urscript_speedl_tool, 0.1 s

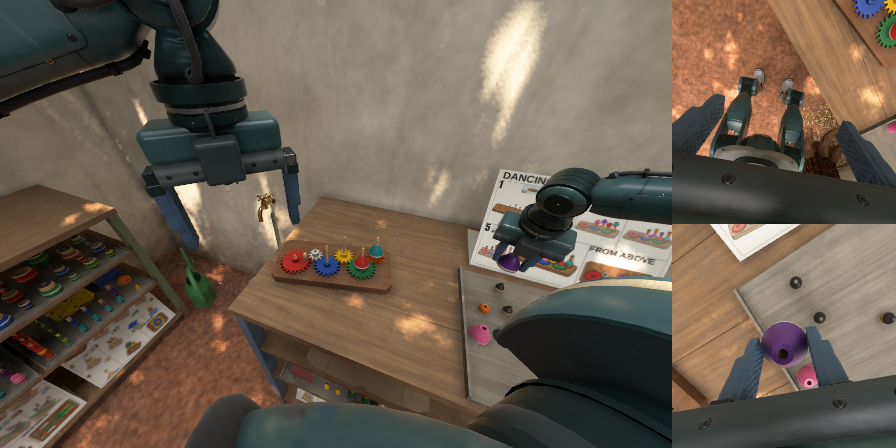R 396 380 347, 16 97 20, 78 0 -62, 43. L -112 172 217, 0 100 0, 92 0 39, 110. Base. Camera 549, 0 62 78, 100 0 0

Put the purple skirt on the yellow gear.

speedl(in_tool([-0.060, -0.211, -0.029, 0.12, 0.02, -0.51]), a=5) # right
rq_move(173) # right
speedl(in_tool([0.000, 0.000, 0.000, 0.00, 0.00, 0.00]), a=5) # left
rq_move(0) # left
set_base([0.000, 0.000, 0.00])
